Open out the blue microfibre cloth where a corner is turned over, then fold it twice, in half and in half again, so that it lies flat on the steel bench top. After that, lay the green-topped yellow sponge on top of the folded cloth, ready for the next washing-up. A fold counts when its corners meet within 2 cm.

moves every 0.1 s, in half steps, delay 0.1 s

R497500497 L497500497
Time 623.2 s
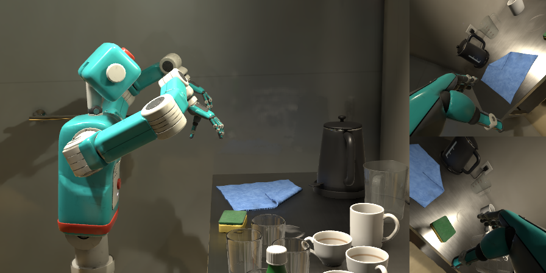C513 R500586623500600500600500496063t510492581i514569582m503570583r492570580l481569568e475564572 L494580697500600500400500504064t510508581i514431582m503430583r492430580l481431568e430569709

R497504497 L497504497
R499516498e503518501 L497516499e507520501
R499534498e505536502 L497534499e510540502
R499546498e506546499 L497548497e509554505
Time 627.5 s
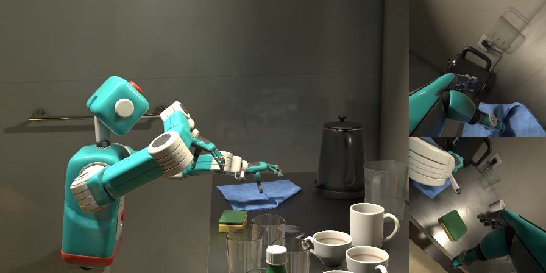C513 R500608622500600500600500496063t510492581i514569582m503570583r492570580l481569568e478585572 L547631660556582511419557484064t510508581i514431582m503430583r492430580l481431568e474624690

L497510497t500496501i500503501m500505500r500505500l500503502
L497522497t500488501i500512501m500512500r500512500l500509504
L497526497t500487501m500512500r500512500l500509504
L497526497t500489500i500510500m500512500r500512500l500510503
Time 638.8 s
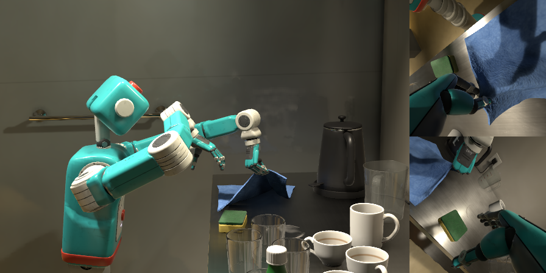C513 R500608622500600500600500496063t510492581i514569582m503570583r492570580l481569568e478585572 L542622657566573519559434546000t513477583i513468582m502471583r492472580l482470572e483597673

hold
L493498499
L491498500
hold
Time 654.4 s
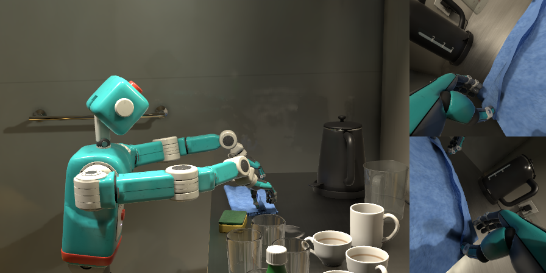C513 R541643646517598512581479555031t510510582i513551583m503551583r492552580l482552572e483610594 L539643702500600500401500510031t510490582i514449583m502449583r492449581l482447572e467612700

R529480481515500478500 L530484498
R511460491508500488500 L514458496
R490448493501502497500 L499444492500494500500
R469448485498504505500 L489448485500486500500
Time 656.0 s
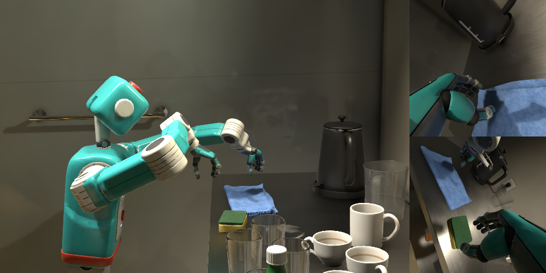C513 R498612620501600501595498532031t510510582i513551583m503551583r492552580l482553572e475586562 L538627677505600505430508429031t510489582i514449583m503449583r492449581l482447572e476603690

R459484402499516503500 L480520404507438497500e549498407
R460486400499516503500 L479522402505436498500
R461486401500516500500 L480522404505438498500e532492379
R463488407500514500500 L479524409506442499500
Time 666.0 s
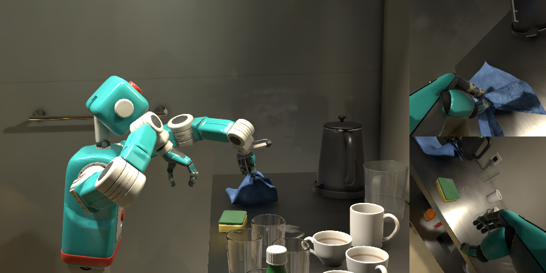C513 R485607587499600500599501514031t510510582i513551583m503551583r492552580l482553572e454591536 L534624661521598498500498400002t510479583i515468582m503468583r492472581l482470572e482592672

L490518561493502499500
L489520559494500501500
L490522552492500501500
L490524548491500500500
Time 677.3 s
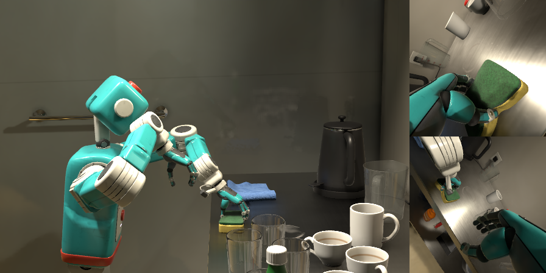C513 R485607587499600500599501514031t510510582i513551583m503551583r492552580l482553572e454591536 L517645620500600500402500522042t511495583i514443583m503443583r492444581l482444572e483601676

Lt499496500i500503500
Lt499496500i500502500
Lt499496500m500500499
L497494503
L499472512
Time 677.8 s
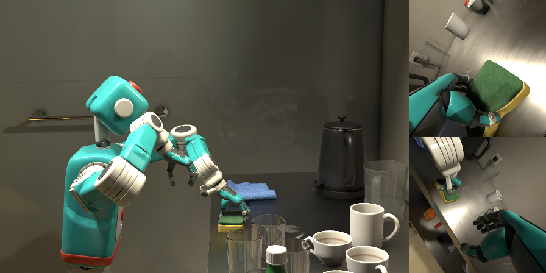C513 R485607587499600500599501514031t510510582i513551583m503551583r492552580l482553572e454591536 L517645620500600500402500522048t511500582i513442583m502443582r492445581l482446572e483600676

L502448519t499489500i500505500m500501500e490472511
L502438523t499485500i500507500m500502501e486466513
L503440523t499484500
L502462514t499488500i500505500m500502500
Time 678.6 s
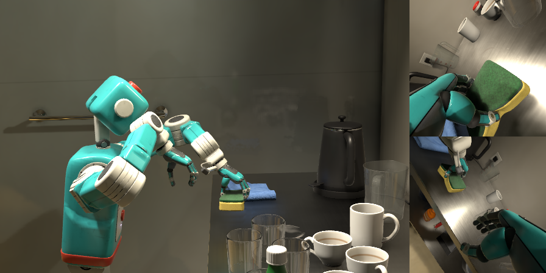C513 R485607587499600500599501514031t510510582i513551583m503551583r492552580l482553572e454591536 L518631625500600500402500522045t511499582i513443583m502444583r492445581l482446572e480593680

Lt499495500
L503498521500496500500t499495500i500502500
L512496556500490500500
L517494584500486500500
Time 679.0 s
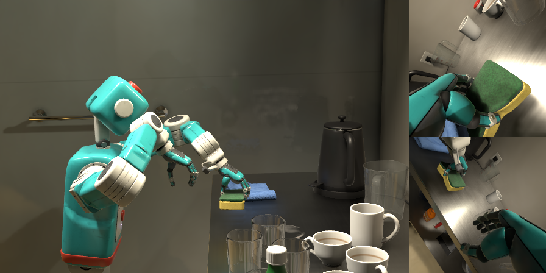C513 R485607587499600500599501514031t510510582i513551583m503551583r492552580l482553572e454591536 L519631628500600500402500520048t511500582i514442583m502443583r492445581l482446572e479594681

L519492592500484500500
L518492590500482500500t498495500
L517492589500484500500
L518492590500484500500e471504533
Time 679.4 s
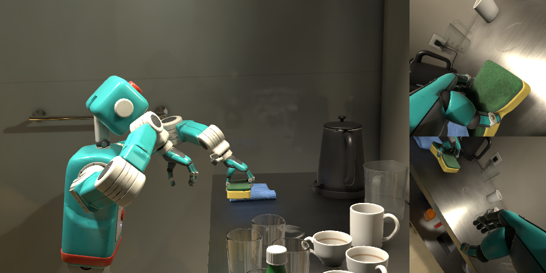C513 R485607587499600500599501514031t510510582i513551583m503551583r492552580l482553572e454591536 L524629648500600499400500508048t511500582i514441583m502443583r492445581l482446572e473596691

L520492590502484499500
L519492588502484499500
L519492588500484500500
L516500580500486500500
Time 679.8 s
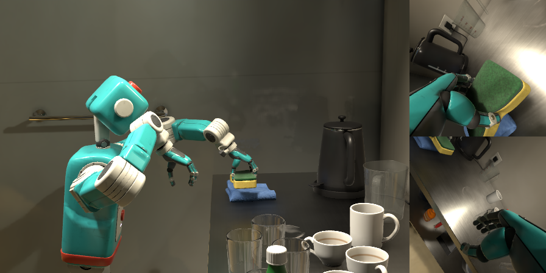C513 R485607587499600500599501514031t510510582i513551583m503551583r492552580l482553572e454591536 L529628667500600500400500496048t511500582i514441583m502443583r492445581l482446572e467597698

L513512564500490500500
L508520549
L506528539502498499500
L506532533
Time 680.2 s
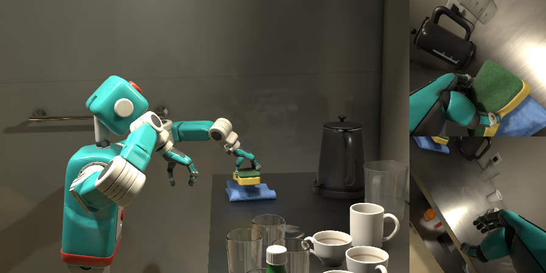C513 R485607587499600500599501514031t510510582i513551583m503551583r492552580l482553572e454591536 L532631681500600499401500490048t511500582i514441583m502443583r492445581l482446572e464600701

L504530524
L501528517
L499526507
L498518501
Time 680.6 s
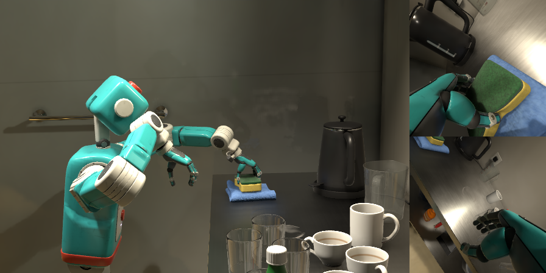C513 R485607587499600500599501514031t510510582i513551583m503551583r492552580l482553572e454591536 L533638686500600500401500490048t511500582i514441583m502443583r492445581l482446572e463603702

hold
L497500497
hold
hold
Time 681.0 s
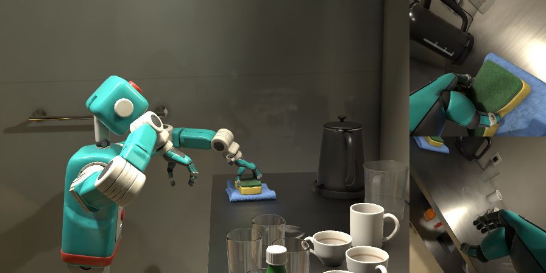C513 R485607587499600500599501514031t510510582i513551583m503551583r492552580l482553572e454591536 L533640686500600500401500490048t511500582i514441583m502443583r492445581l482446572e463604702

hold
hold
L497498497
L496498495
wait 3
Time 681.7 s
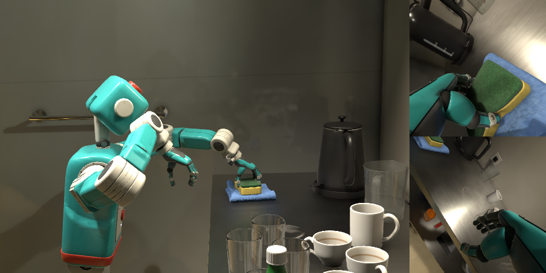C513 R485607587499600500599501514031t510510582i513551583m503551583r492552580l482553572e454591536 L533640685500600500401500490048t511500582i514441583m502443583r492445581l482446572e463604702

Lt499497500i500501500m500498500r500501500l500499500
Lt499504499i500493499m500491499r500492500l500491498
Lt499512497i500486496m500484497r500482497l500486495
Lt499513496i500485495m500484496r500482496l501486494
Lt499511496i500489496m500489497r500485495l501490495
Lt499505498r500493497l500493496
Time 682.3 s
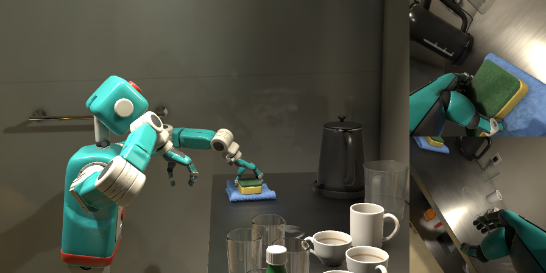C513 R485607587499600500599501514031t510510582i513551583m503551583r492552580l482553572e454591536 L533640685500600500401500490064t511510580i514429580m502429581r492430579l482433568e463604702

L497498499r500497499l499495497
hold
Lt500499500
Lr500501500
L497498499
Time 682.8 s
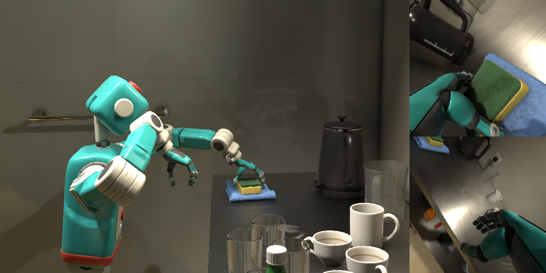C513 R485607587499600500599501514031t510510582i513551583m503551583r492552580l482553572e454591536 L533640685500600500401500490064t510514578i514424578m502424579r492423576l481425563e463604702

hold
L497484499
L497458499
L496440500e506476493
L491436500e499470494
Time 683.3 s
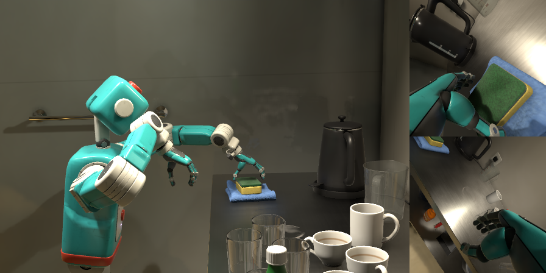C513 R485607587499600500599501514031t510510582i513551583m503551583r492552580l482553572e454591536 L533634685500600500401500490064t510514578i514424578m502424579r492424576l481425563e464603702

L484432503e497478497
L476428506e491478500
L471428508e487476501
L467426510
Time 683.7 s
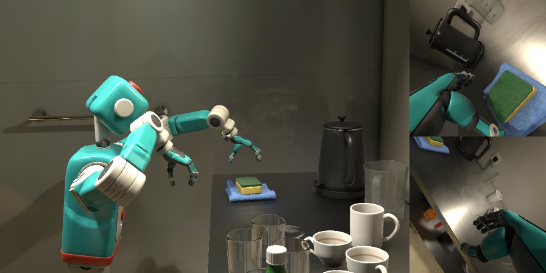C513 R485607587499600500599501514031t510510582i513551583m503551583r492552580l482553572e454591536 L530619686500600500401501490064t510514578i514423578m502424579r492424576l481425563e462597702

L473442508
L486472504
hold
hold
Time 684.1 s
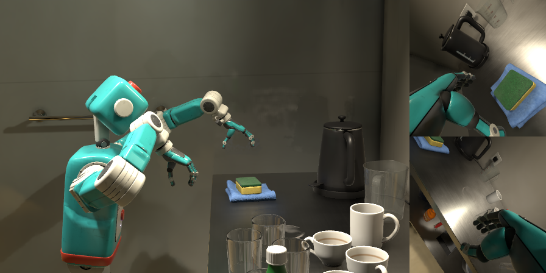C513 R484607587499600500599501514031t510510582i513551583m503551583r492552580l482553572e454591536 L526610688500600500401500490064t510514578i514423578m502424579r492424576l481425563e460594702

hold
hold
L495498498
hold
hold
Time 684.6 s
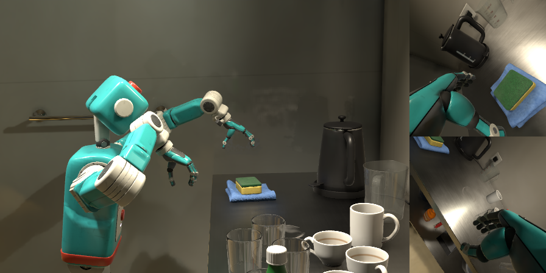C513 R485607587499600500599501514031t510510582i513551583m503551583r492552580l482553572e454591536 L525610688500600500401500490064t510514578i514423578m502424579r492424576l481425563e459594702

hold
hold
hold
hold
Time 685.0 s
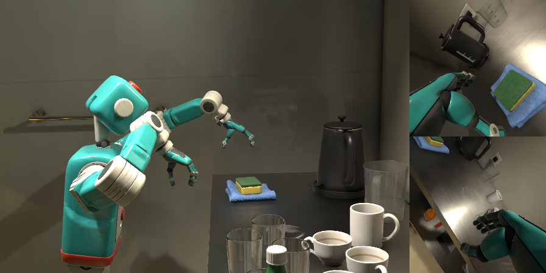C513 R485607587499600500599501514031t510510582i513551583m503551583r492552580l482553572e454591536 L525610688500600500401500490064t510514578i514423578m502424579r492424576l481425563e459594702

hold
hold
hold
hold
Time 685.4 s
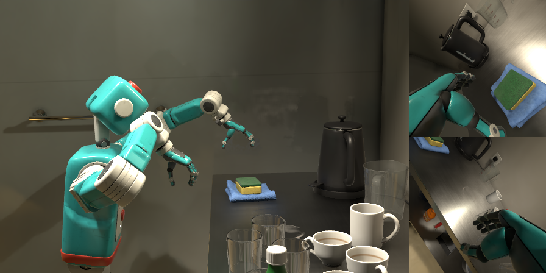C513 R485607587499600500599501514031t510510582i513551583m503551583r492552580l482553572e454591536 L525610688500600500401500490064t510514578i514423578m502424579r492424576l481425563e459594702

done
